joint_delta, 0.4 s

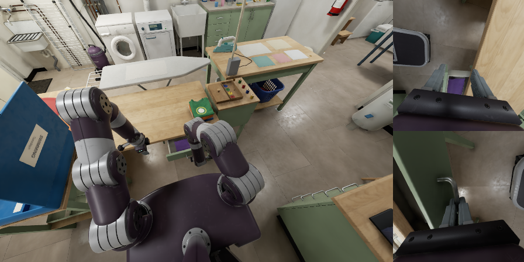R joints -17 61 56 79 12 -46 -84, 385 -124 715, 50 0 -86, -86 0 -50, 10. L joints -3 50 -8 127 -57 1 -30, 440 172 921, 18 0 -98, 98 -1 18, 60. Torso joints 779. Base. Camera 10 -20 1643, 53 -16 -83, -29 -96 0

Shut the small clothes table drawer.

R514520481464501498487498 L500510481509515501485500 B500500500
